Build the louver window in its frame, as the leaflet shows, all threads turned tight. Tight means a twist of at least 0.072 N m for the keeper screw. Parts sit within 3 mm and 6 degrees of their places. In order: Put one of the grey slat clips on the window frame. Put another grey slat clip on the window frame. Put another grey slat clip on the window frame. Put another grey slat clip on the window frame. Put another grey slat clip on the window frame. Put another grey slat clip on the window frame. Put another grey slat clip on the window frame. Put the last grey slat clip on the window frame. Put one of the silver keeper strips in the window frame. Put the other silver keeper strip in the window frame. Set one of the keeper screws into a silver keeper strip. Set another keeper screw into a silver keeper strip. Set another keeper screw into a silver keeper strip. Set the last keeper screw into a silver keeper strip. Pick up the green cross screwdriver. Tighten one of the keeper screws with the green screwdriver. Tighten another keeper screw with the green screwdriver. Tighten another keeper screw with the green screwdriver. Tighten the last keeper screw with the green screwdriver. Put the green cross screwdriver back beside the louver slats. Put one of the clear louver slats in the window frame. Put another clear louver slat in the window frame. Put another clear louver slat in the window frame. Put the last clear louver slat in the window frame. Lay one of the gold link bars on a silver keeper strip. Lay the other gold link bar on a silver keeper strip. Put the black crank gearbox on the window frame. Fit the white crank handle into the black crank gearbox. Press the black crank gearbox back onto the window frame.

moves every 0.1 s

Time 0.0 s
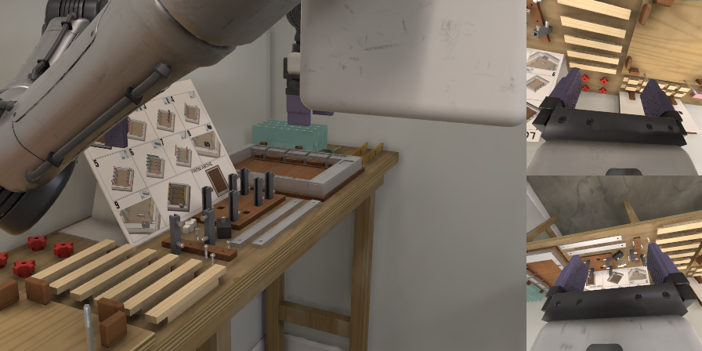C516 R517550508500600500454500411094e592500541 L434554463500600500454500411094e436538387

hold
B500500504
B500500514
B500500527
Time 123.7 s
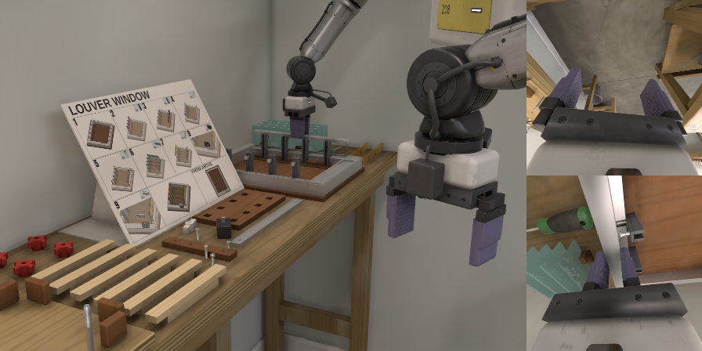C516 R522593668500600500453500412022e570481666 L546567409500600500566500425094e603485363

R500505500
R500505500
R500505500
R500505500
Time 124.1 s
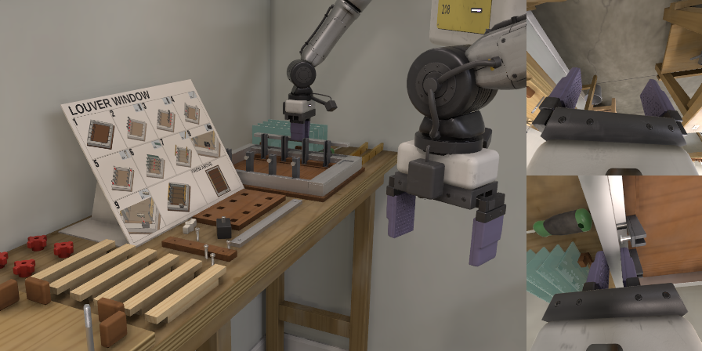C516 R522596668500600500453500412022e571484666 L546567409500600500566500425094e603485363

R500505501
R499505500
R499505499
R499505498
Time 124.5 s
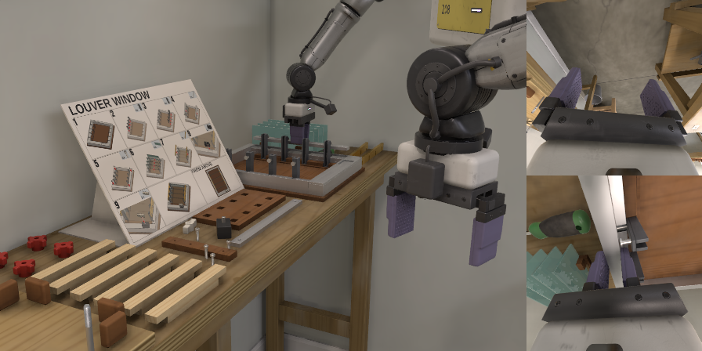C516 R521598668500600500453500412022e571486666 L546567409500600500566500425094e603485363

R499505498
R498504497
R498502496
R498501496
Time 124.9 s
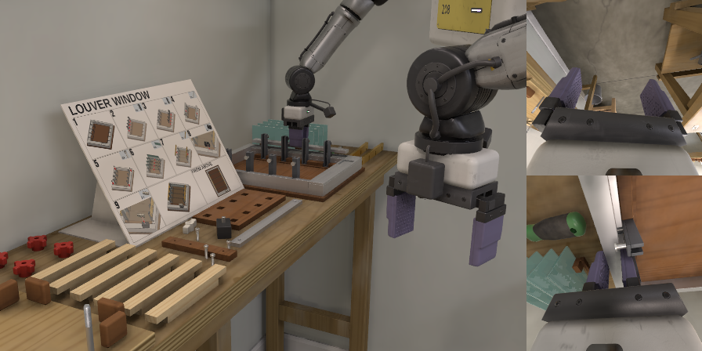C516 R521600666500600500453500412022e571489666 L546567409500600500566500425094e603485363

R498502496
R498503497
R499503498
R499502499
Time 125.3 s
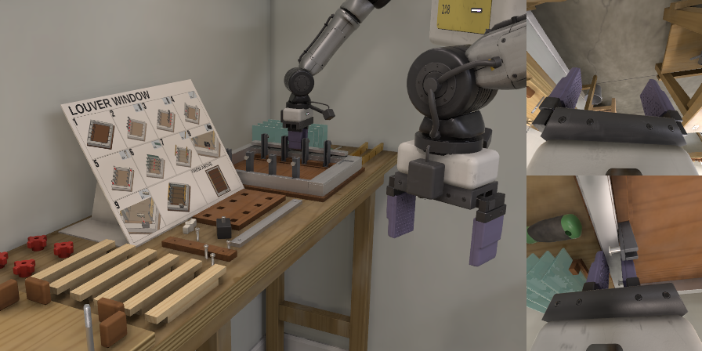C516 R520601665500600500453500412022e571491666 L546567409500600500566500425094e603485363

hold
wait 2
R500499501
R501500502
hold
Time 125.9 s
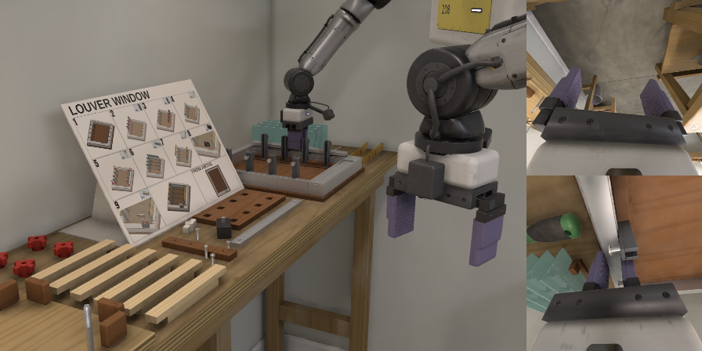C516 R520601666500600500453500412022e571491666 L546567409500600500566500425094e603485363

R500501500
R500502500
R500502500
R500502500
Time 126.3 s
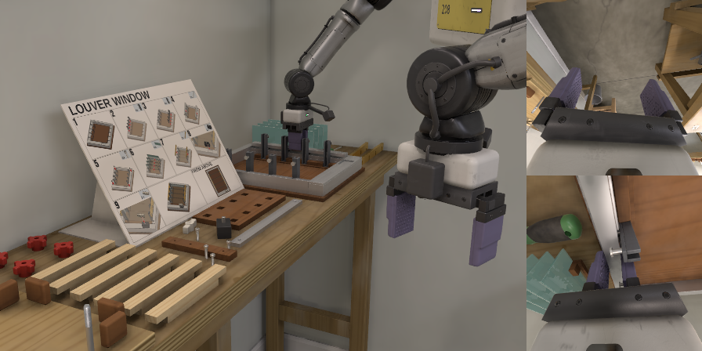C516 R520602666500600500453500412022e571492666 L546567409500600500566500425094e603485363

R500502500
R500502500
R500502500
R500502500
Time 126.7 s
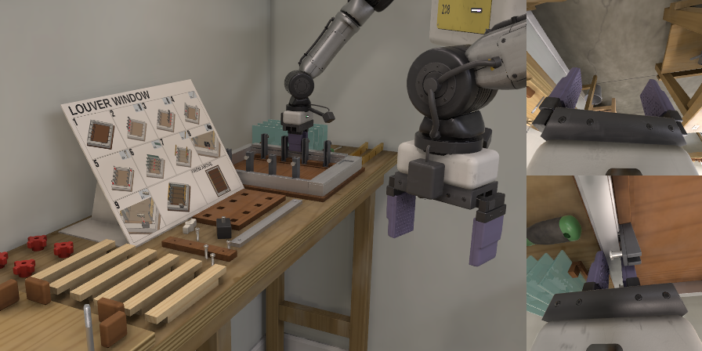C516 R520603666500600500453500412022e571493666 L546567409500600500566500425094e603485363

R500502500
R500502501
R500500500
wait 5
R500500500500500500515
R500500500501500501508
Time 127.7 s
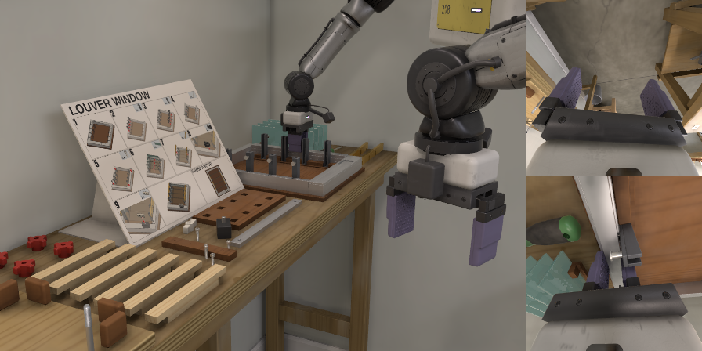C516 R520603666500600500453500412022e571493666 L546567409500600500566500425094e603485363

hold
hold
hold
hold
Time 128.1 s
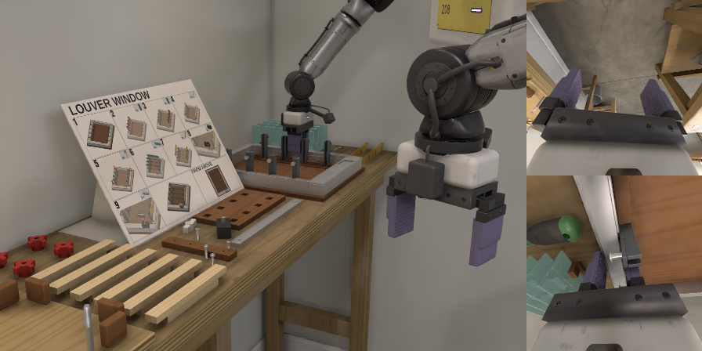C516 R520603666499600501453500412030e572493666 L546567409500600500566500425094e603485363

R500493500
R500484500
R499473501
R499467499500499499500
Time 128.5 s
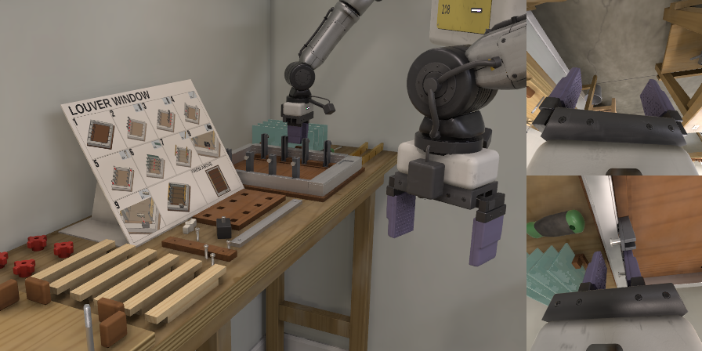C516 R520595666499600501453500412030e571486666 L546567409500600500566500425094e603485363

R498468488500495499500
R496475474499490500500
R493487462499486500500
R491497457500483500500
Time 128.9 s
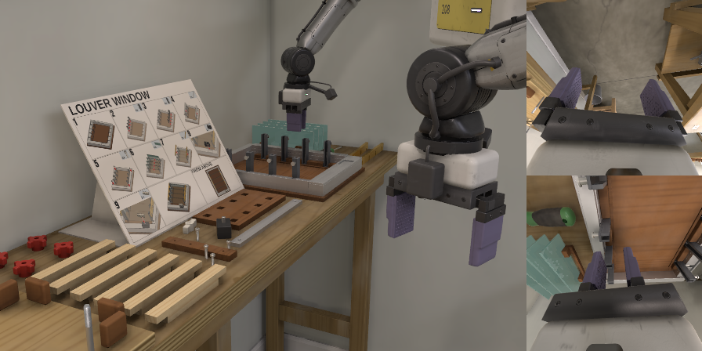C516 R518586654499600500468500405030e570477666 L546567409500600500566500425094e603485363

R491501454500482500500
R492501454500481500500
R491501453500481500500
R491502452500482500500
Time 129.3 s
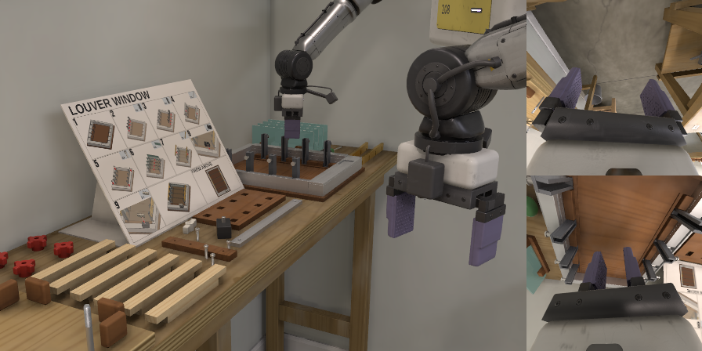C516 R515587636499600500492500400030e570488666 L546567409500600500566500425094e603485363

R491502452500482500500
R491502452500482500500
R492501452500482499500
R492500452499481499500
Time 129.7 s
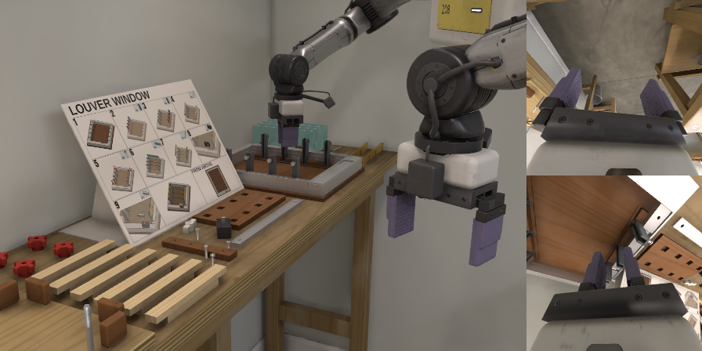C516 R511587616500600500519500402030e569507663 L546567409500600500566500425094e603485363

R491500452499481500500
R491500452500482500500
R492501452500482500500
R492501453500482500500
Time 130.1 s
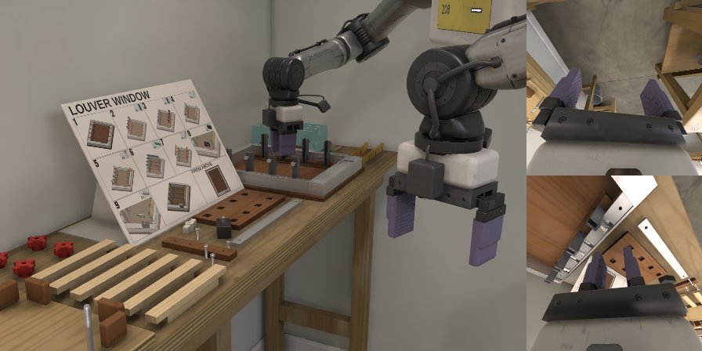C516 R508587595500600500545500411030e562525654 L546567409500600500566500425094e603485363

R492501454500482500500
R491501453500482500500
R491502453500482500500
R492502453500481500500
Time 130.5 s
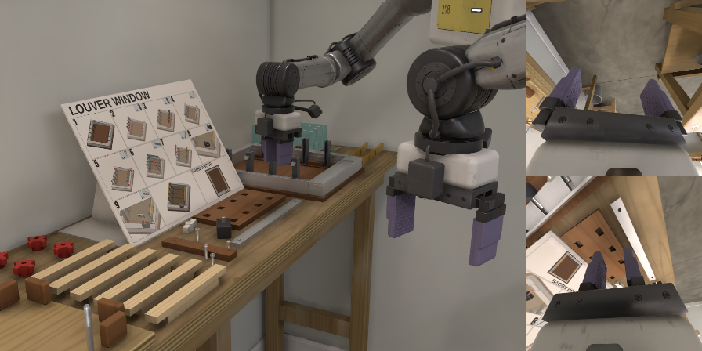C516 R504588573500600500570500429030e552538641 L546567409500600500566500425094e603485363

R493501454500482500500
R493501456500483500500
R493503459500484500500
R493507464500486500500
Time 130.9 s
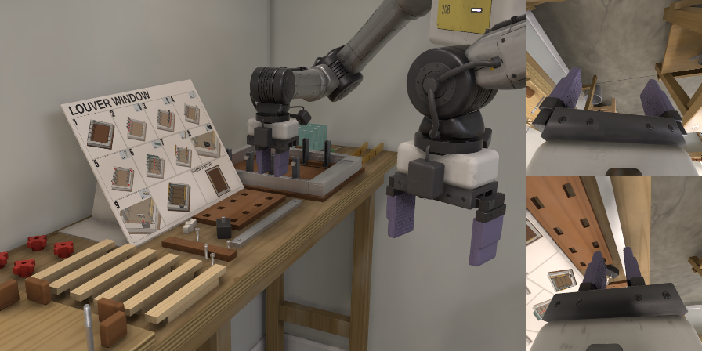C516 R501589554500600500586500448030e542546627 L546567409500600500566500425094e603485363

R495519478500491500500
R498530491
R501533499
R501530500
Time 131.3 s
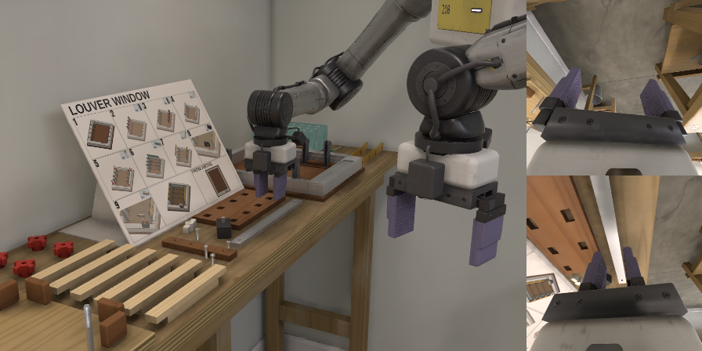C516 R500601550500600500588500453030e541550621 L546567409500600500566500425094e603485363

R499526500
R499522501
R499518501
R499515500
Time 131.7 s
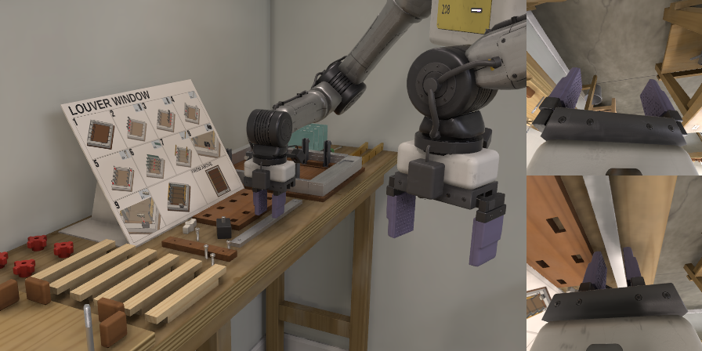C516 R499610550500600500588500453030e542553619 L546567409500600500566500425094e603485363

R500511499
R500508499
R500504500
hold
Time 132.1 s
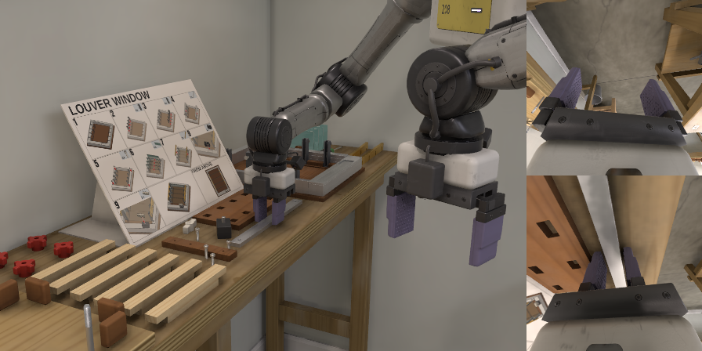C516 R499613550500600500588500453030e543554618 L546567409500600500566500425094e603485363

hold
R500500500500500500491
hold
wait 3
R500500500500500500491
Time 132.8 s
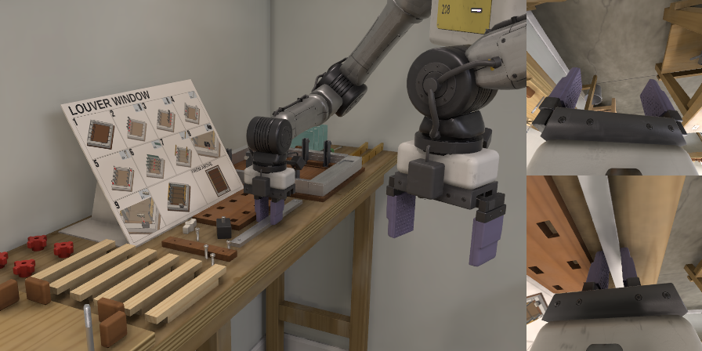C516 R499613550500600500588500453022e543554618 L546567409500600500566500425094e603485363

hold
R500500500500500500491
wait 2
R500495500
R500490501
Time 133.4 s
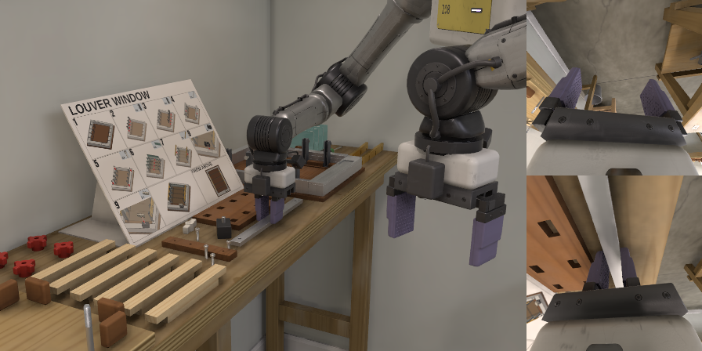C516 R499612550500600500588500453022e543554618 L546567409500600500566500425094e603485363

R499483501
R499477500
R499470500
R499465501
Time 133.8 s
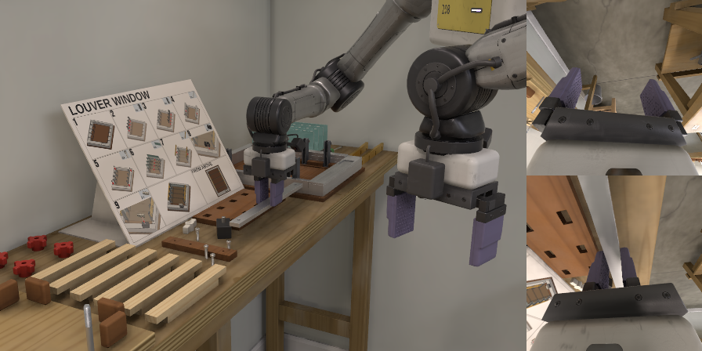C516 R499603550500600500588500453022e541551620 L546567409500600500566500425094e603485363

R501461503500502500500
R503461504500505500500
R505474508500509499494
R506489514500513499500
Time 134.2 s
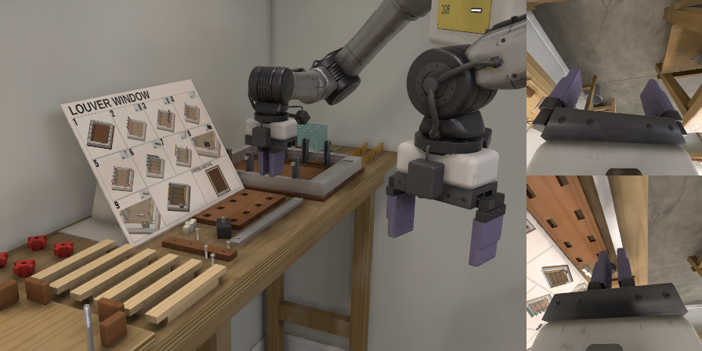C516 R500587553500600500583500445013e540548624 L546567409500600500566500425094e603485363

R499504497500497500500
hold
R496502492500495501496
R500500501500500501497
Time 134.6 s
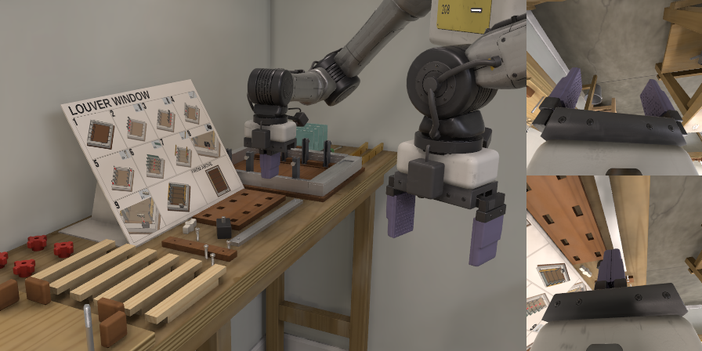C516 R500589551499600500586501449000e539548623 L546567409500600500566500425094e603485363

hold
R500501500500500500508
R499503499
R500508499500499499519
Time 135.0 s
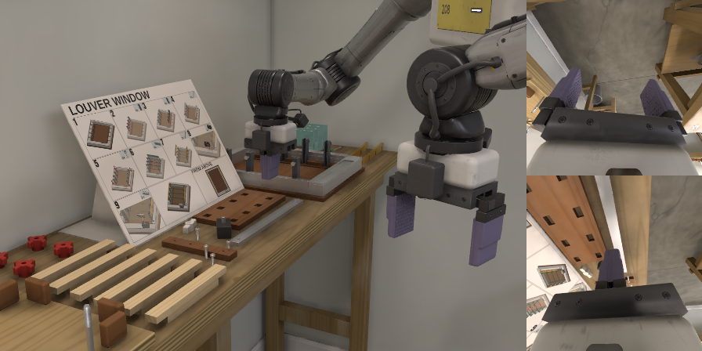C516 R500590552499600500586501449002e540548623 L546567409500600500566500425094e603485363

R500512499
R500515499500499500525
R499519500500498500500
R499521500
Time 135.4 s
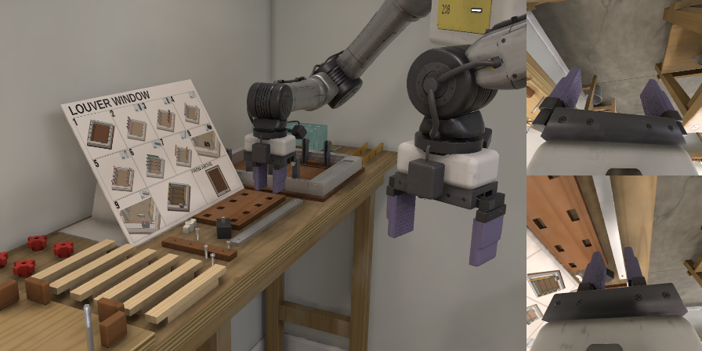C516 R499597551500600500587500451032e541549622 L546567409500600500566500425094e603485363

R499522500
R500521500
R500520500
R500518500
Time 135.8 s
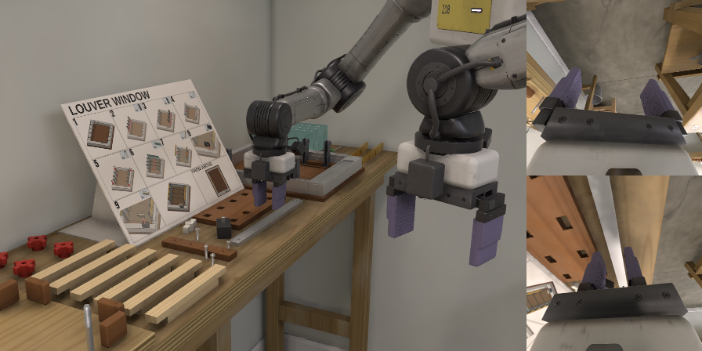C516 R499605551500600500587500451032e542552620 L546567409500600500566500425094e603485363

R500516500
R500514500
R500512500
R501509500
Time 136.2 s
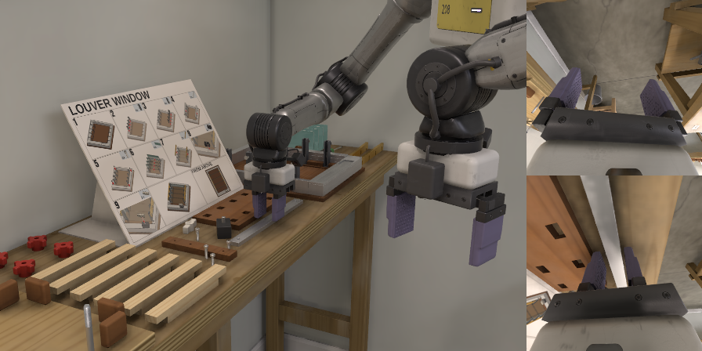C516 R499612551500600500587500451032e543553619 L546567409500600500566500425094e603485363

R501507500
R500505500
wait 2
R500500500500500500493
hold
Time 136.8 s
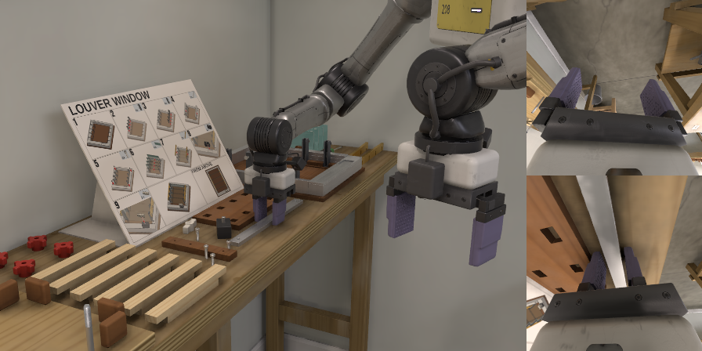C516 R499613551500600500587500451032e544554619 L546567409500600500566500425094e603485363

hold
R500500500500500500504
R500500500500500500504
R500500500500500500504
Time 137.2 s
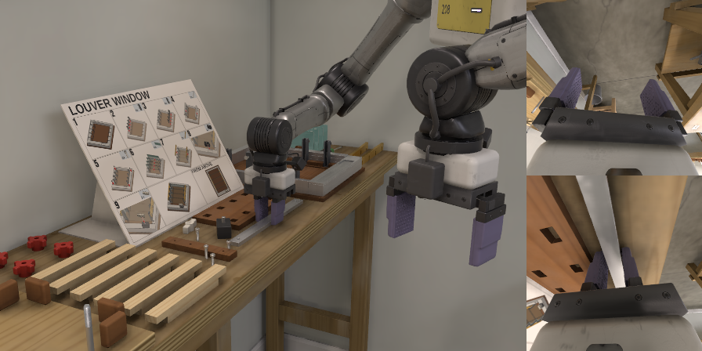C516 R499613551500600500587500451026e544554619 L546567409500600500566500425094e603485363

R500500500500500500504
R500500500500500500504
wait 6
R500496501
R500491501
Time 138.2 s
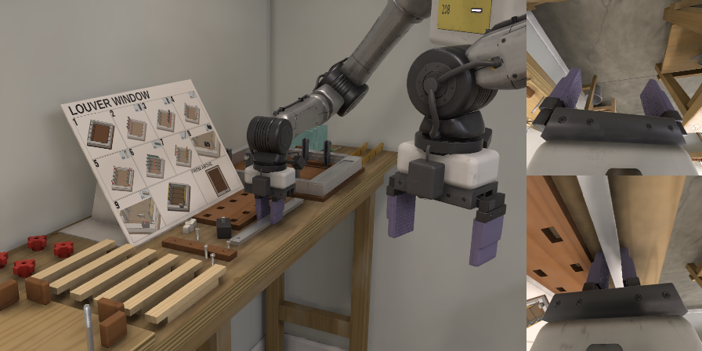C516 R500612551500600500587500451022e544554619 L546567409500600500566500425094e603485363

R500486500
R500482500
R500478500
R499474500
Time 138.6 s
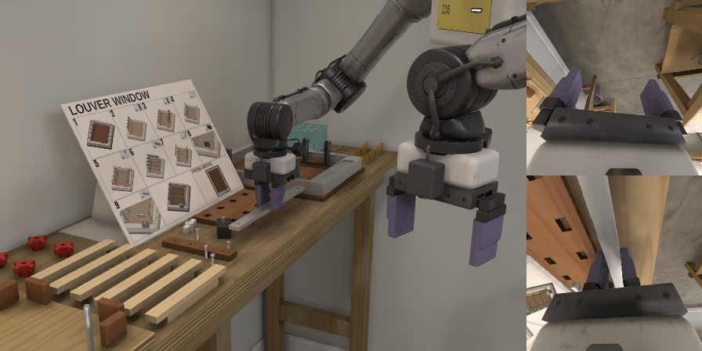C516 R500604551500600500587500451022e543552621 L546567409500600500566500425094e603485363

R500469501
R501467502500501499500
R502470505500506500500
R504477509500510500500
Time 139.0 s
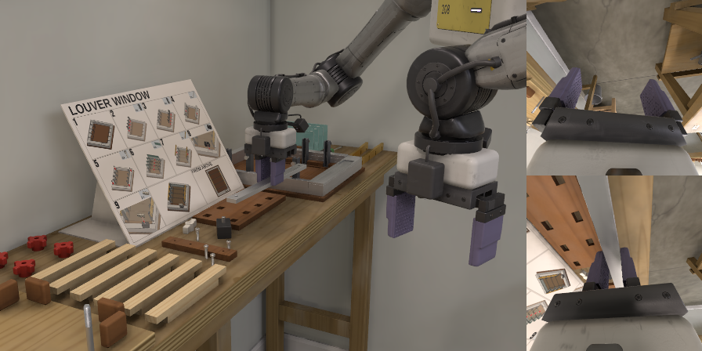C516 R500592552500600500586500448022e541549623 L546567409500600500566500425094e603485363

R506488513500513500500
R506496514500514499500
R506500514500514499500
R507500514500514500500
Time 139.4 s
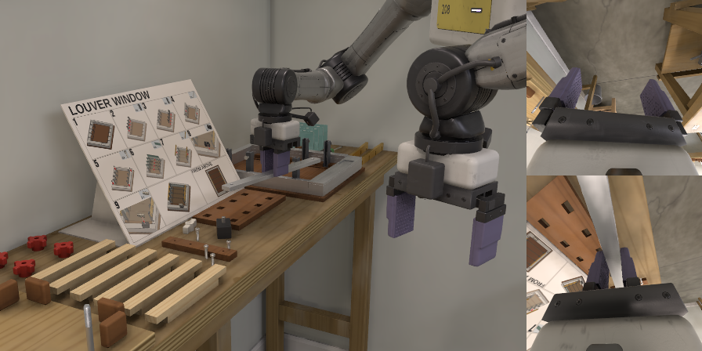C516 R503589559501600500572499430022e545548628 L546567409500600500566500425094e603485363

R507499515500514500500
R507500515501514500500
R507500514501515500500
R507500514500515500500
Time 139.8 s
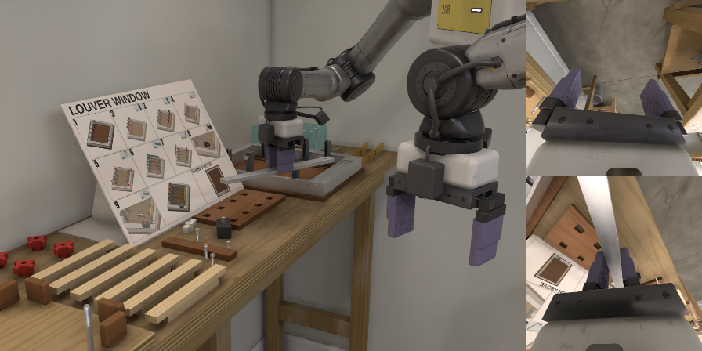C516 R506589565500600500555500416022e550547632 L546567409500600500566500425094e603485363

R507499515500514500500
R507499515500514500500
R507500515500514500500
R506499515500514500500
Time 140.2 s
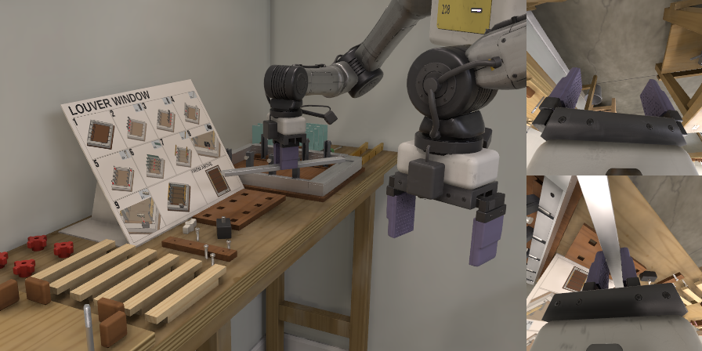C516 R508589571500600500539500408022e556545637 L546567409500600500566500425094e603485363

R506499515500514500500
R507499514500515500500
R507499515500514500500
R506499515500514500500
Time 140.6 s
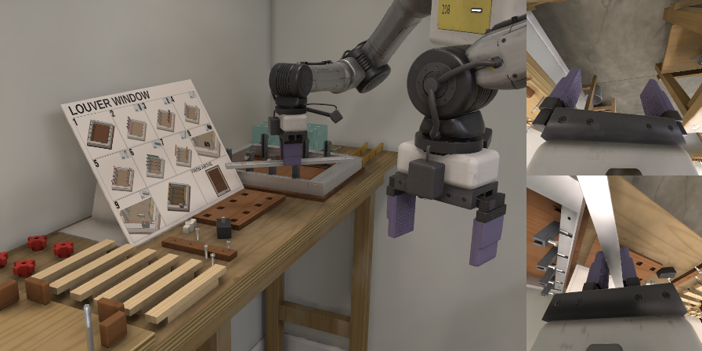C516 R511589577500600500518500402022e561543642 L546567409500600500566500425094e603485363

R506499516500514500500
R506499515500514500500
R507499515500514500500
R507499514500514500500
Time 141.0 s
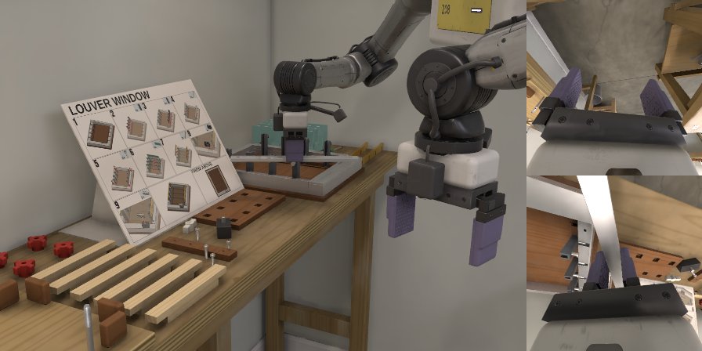C516 R514588584500600500494500400022e567540646 L546567409500600500566500425094e603485363

R507499514500515500500
R506499515500515500500
R506500515500514500500
R506500515500514500500
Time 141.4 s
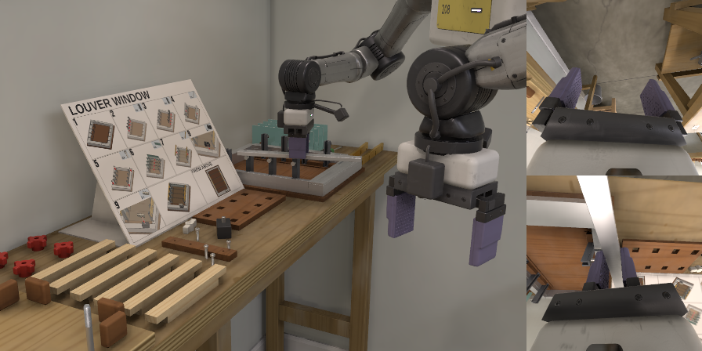C516 R517588591500600499473499404022e572536650 L546567409500600500566500425094e603485363

R504500516500514500500
R499500517500514500500
R485500518500510500500
R472501518500505500500
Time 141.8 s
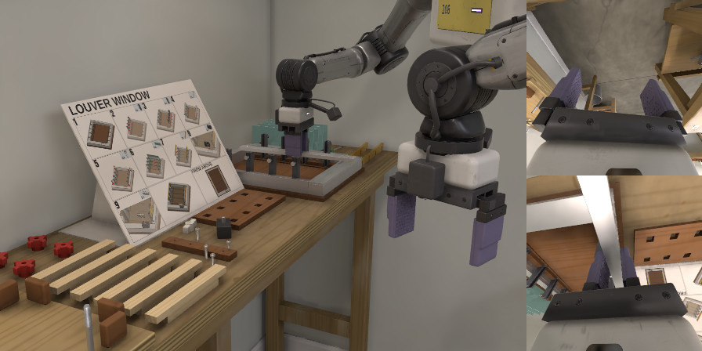C516 R514588598500600499457499410022e575533653 L546567409500600500566500425094e603485363

R466501517501503500500
R467500516
R470500514500501500500
R473500513500501500500
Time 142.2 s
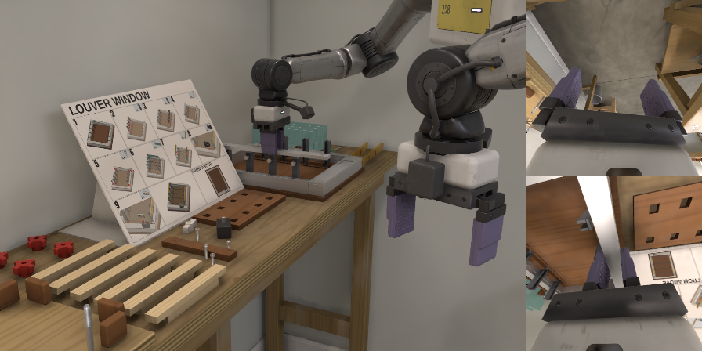C516 R500589605501600500454500411022e568534650 L546567409500600500566500425094e603485363

R477500512
R480501510500501501500
R484503507
R488505505500501500500
